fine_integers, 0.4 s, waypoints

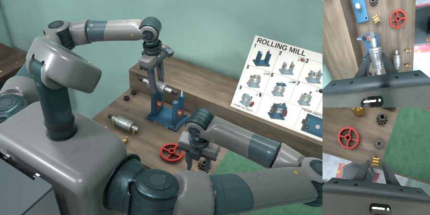R 449 -176 79, 17 3 -98, 16 -99 0, 51. L 644 127 198, 11 -5 -99, -99 0 -11, 42. Base. Camera -285 -491 1008, 65 42 -64, 55 -84 1
44943,-17579,7861,-31061,-2505,-2714,5052,64426,12741,19789,-21818,21948,-1764,4237,0,0,0

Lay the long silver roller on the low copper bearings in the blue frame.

44902,-17556,7936,-31083,-2458,-2783,5052,69034,10267,17337,-21782,21710,-2106,3233,18,13,-4
